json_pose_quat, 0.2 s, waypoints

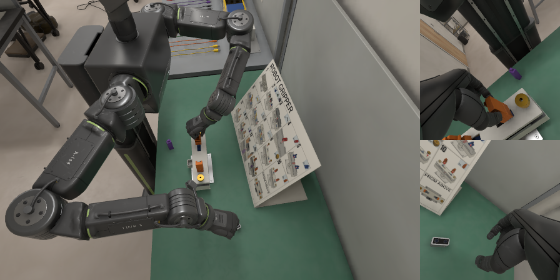R 358 -442 202, 0 0 -100, 100 1 0, 19, tips 13 17 104, 13 62 105, 5 37 62, -9 34 55, -18 32 50. L 233 -106 169, 0 0 -100, 98 19 0, 10, tips 12 -24 104, 12 -55 105, 6 -37 52, -9 -35 47, -18 -35 43. Base. Camera 377 -622 912, -10 55 -83, 99 9 -7
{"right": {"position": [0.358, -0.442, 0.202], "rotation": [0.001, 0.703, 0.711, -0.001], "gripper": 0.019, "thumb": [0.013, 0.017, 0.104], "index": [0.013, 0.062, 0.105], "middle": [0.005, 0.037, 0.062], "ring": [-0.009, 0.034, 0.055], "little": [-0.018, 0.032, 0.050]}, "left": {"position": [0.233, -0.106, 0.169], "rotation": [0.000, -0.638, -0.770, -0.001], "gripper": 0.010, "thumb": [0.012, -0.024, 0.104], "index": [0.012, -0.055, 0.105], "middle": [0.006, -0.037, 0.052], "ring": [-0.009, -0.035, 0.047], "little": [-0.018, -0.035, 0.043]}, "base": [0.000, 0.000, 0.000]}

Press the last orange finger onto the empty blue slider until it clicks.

{"right": {"rotation": [0.001, 0.703, 0.711, -0.003], "middle": [0.005, 0.036, 0.062]}, "left": {"position": [0.233, -0.106, 0.168], "rotation": [0.003, -0.636, -0.771, -0.001], "gripper": 0.000, "thumb": [0.014, -0.033, 0.101], "index": [0.014, -0.047, 0.103], "middle": [0.006, -0.038, 0.053], "ring": [-0.008, -0.035, 0.047], "little": [-0.018, -0.034, 0.044]}}
